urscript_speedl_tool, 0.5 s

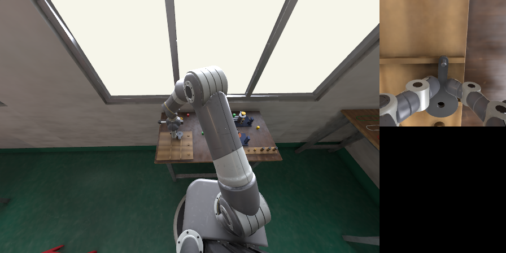R -108 794 524, 0 100 3, 3 -3 100, 5, tips 0 -16 175, 30 101 174, 0 12 177, -30 95 176. Base. Camera 1596, 0 81 59, 100 0 0

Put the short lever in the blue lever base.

speedl(in_tool([-0.017, 0.001, -0.045, 0.00, 0.00, 0.00]), a=5)
rq_move(255)
set_thumb([0.000, 0.000, 0.000])
set_index([0.000, -0.003, 0.001])
set_middle([0.000, 0.000, 0.000])
set_ring([0.000, 0.000, 0.000])
set_base([0.000, 0.000, 0.000])
